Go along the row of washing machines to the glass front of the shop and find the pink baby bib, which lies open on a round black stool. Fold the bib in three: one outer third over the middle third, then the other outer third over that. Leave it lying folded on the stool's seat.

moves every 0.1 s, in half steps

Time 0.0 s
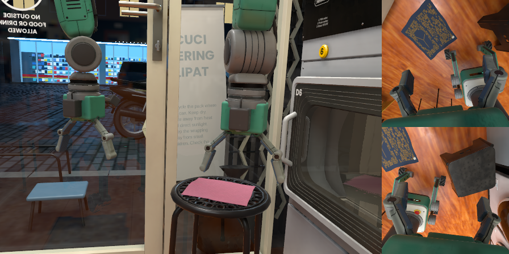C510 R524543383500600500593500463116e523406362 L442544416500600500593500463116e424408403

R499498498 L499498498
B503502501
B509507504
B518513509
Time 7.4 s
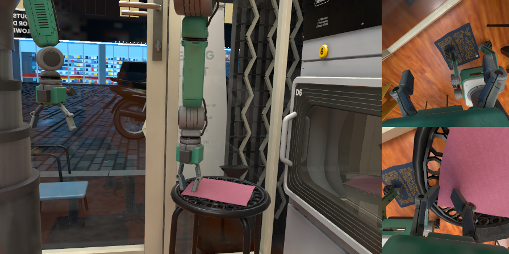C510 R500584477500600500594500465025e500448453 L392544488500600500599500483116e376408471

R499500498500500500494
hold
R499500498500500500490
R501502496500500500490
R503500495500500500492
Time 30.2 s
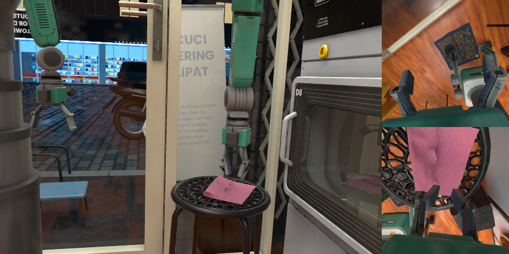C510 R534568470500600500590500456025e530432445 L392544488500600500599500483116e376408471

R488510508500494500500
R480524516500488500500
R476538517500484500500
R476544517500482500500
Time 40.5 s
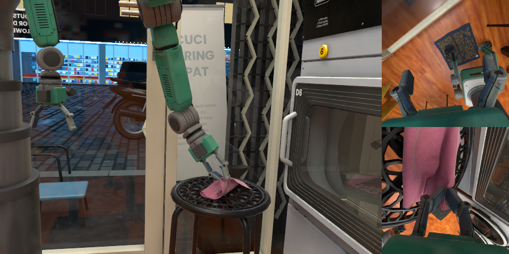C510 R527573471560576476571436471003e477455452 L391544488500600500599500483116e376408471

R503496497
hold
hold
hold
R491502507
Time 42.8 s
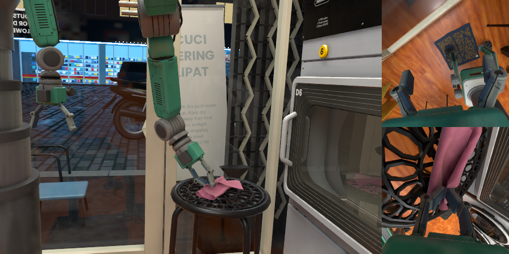C510 R516580473560576475570435471003e477462450 L391544488500600500599500483116e376408471

R507488496501502504523
R509488495505500511500
R509490493510500520500
R505494495511500526500
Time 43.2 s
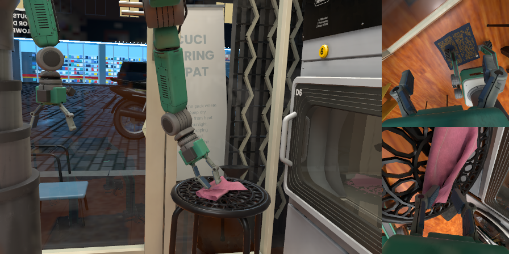C510 R518578473551583479576444467026e480455452 L391544488500600500599500483116e376408471

R503498497513500530500
R501502498513500530500
R503500497510500528500
R501498498507500517500
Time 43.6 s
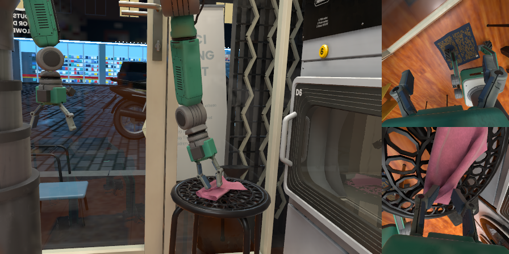C510 R519579472533593486586464464026e490448454 L392544488500600500599500483116e376408471

hold
R499498498501500502500
hold
hold
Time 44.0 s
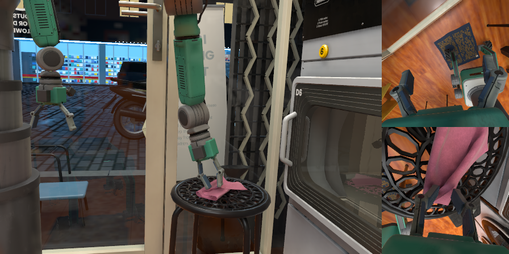C510 R519579472532594487587466464026e492447454 L392544488500600500599500483116e376408471

R500498492505504511504
R501500487511508524500
R504502486513508530500
R506504490515508529500
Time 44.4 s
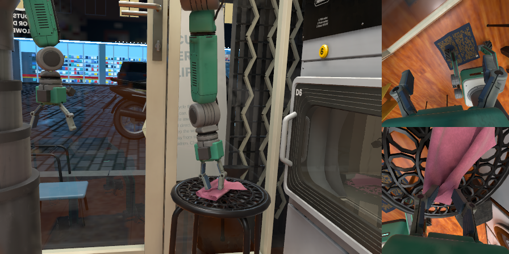C510 R519580470518598492589481458029e503444454 L392544488500600500599500483116e376408471

R501504498515510529500
R497500505513510525494
R497496511510506520500
R498496515508504514500
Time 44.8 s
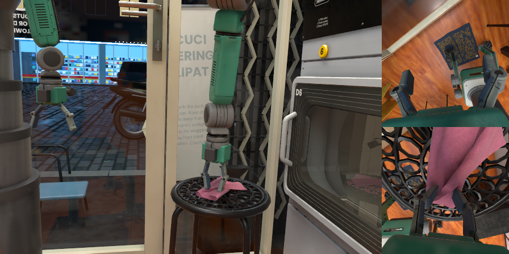C510 R520581472497600501587503451030e521444449 L392544488500600500599500483116e376408471

R504496522508504512500
R509496524508502512500
R516496527507500510500
R520496528504500507500
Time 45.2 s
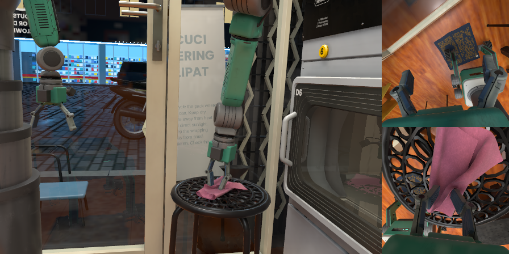C510 R522581477490599506586512451024e532447443 L392544488500600500599500483116e376408471

R520496528
R517494524502500501500
R508496512
hold
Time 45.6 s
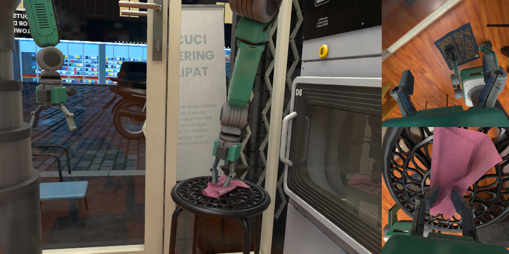C510 R526581482488599507586514451024e535451440 L392544488500600500599500483116e376408471

R498496499500500500500
hold
hold
R504480501499498498500
R509464504499496496500
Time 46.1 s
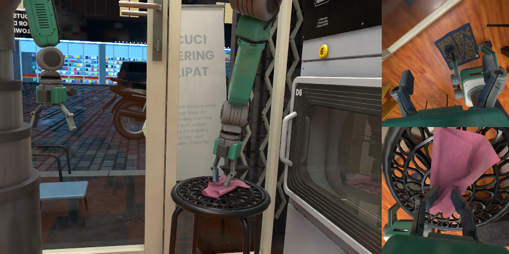C510 R526578483489599506587513452024e536449440 L392544488500600500599500483116e376408471

R524456510498494494500
R539460512496494493500
R552470516496494493500e518502489
R557484519496492493500
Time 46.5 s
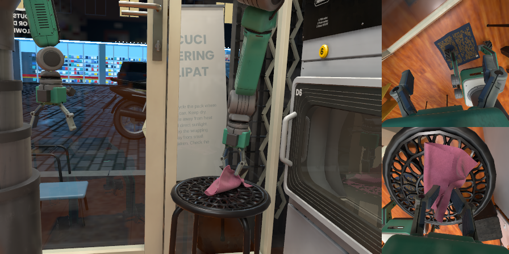C510 R536572486493600503589507456024e538444439 L392544488500600500599500483116e376408471

R559500519496492493500
R555510520498494492500
R542520515498494494500
R530526510498494494500
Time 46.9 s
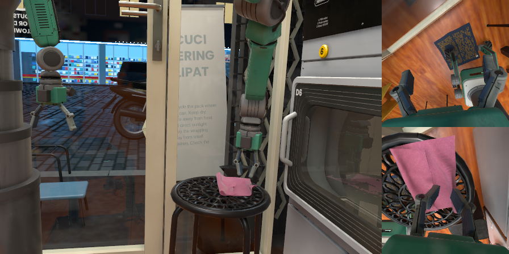C510 R546575490497600501592503460024e538453437 L392544488500600500599500483116e376408471

R516526504498496494500
R506520500
R502510499
hold
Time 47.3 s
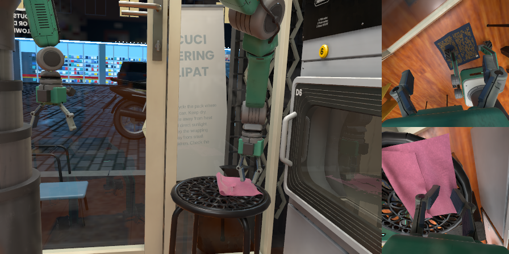C510 R549580491499600500592501461024e536461436 L392544488500600500599500483116e376408471

hold
hold
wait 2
R495492497
hold
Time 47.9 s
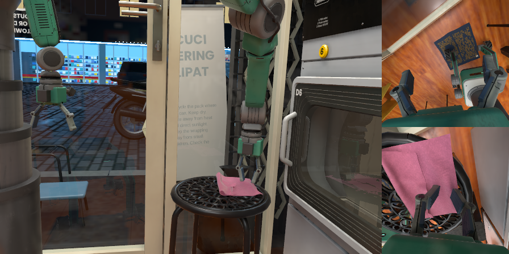C510 R548580491499600500592501461024e536460437 L392544488500600500599500483116e376408471

hold
hold
R501488489499504498506
R507480479499512498500
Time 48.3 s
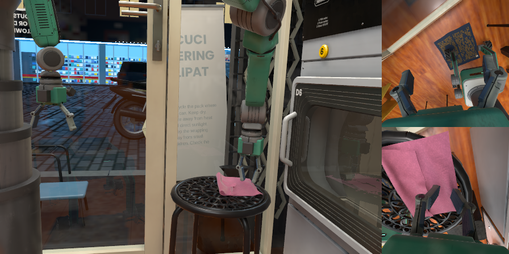C510 R549579489500600500591500459024e536458437 L392544488500600500599500483116e376408471

R512480468500518500500
R515486456500522500500
R518494453500522500500
R517502456500522500500
